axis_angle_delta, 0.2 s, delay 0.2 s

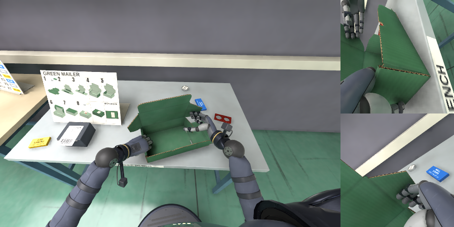R 486 -169 145, 50 82 -27, 85 -53 -2, 86, tips 15 -3 124, 20 98 125, 4 97 125, -13 98 122, -27 96 106. L 452 71 22, 51 2 -86, -20 98 -9, 7, tips 16 -48 123, 21 -69 124, 4 -72 125, -12 -73 122, -27 -77 109. Base. Head -10 48. Camera 125 -13 623, 66 -12 -74, -17 -98 0

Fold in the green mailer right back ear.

right position: 0.1 0.2 0.1; rotation: 0.39 -0.56 -0.73 2.1; gripper: 8.6; thumb: 0.0 -0.1 0.0; middle: 0.0 0.0 0.0; ring: 0.0 0.0 0.0; little: 0.0 0.1 -0.1
left position: -0.1 0.2 -1.5; rotation: 0.68 -0.73 -0.07 2.7; gripper: 0.0; thumb: 0.0 -0.6 -0.3; index: 0.0 0.3 -0.1; middle: 0.0 0.1 0.0; ring: 0.0 0.2 -0.1; little: 0.0 0.0 0.0
base: 0.0 0.0 0.0
head: 0.1 0.0
